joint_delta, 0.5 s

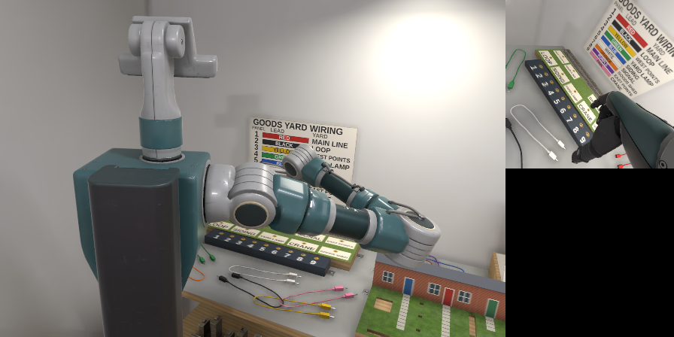R joints 20 71 -14 133 54 -81 46, 446 -263 202, 0 0 -100, 100 -1 0, 62, tips 15 -6 125, 15 99 125, 6 44 75, -10 40 66, -21 39 60. Torso joints 729. Camera -616 -199 675, 95 4 -30, 5 -100 2

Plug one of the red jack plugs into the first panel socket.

R353592730397676567326466t500523500i500476500m500499500r500500500l500500500 T499
